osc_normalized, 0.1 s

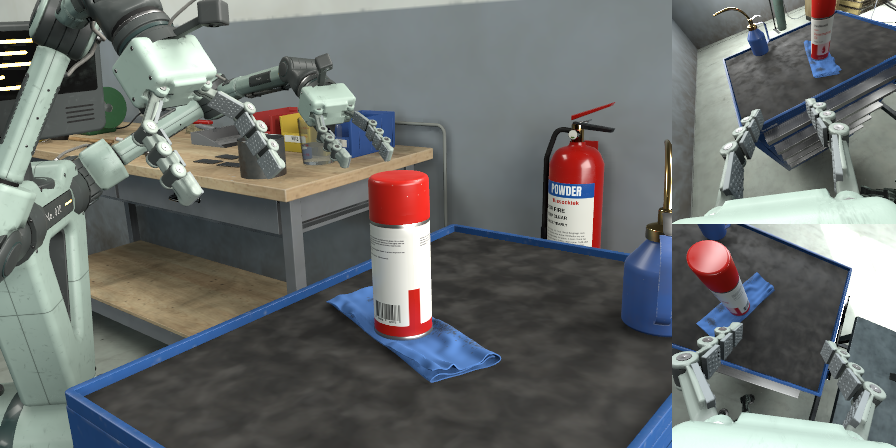R 499 -530 191, 48 -35 -80, -59 -81 0, 110. L 656 -122 141, 38 -78 -50, -90 -44 0, 65. Camera 576 -1196 331, 3 96 -27, 100 -4 -6

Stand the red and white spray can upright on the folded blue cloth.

done
